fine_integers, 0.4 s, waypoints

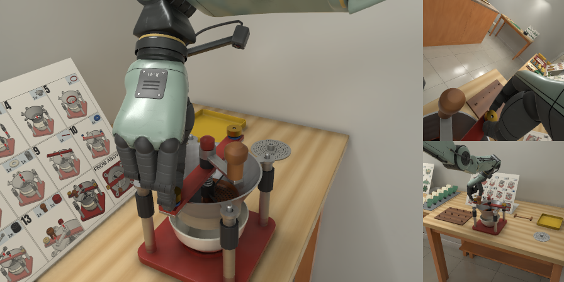R 668 171 186, 0 0 -100, -47 88 0, 10, tips 20 36 148, 21 75 150, 9 54 75, -13 51 67. Base. Camera 387 444 482, 53 -68 -50, -80 -61 -2
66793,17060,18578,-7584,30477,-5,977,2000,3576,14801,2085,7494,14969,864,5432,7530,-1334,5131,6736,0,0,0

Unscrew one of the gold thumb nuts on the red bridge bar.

66714,17035,18561,-7558,30498,-33,759,1931,3597,14818,2084,7449,14929,863,5439,7529,-1332,5135,6728,3,0,0
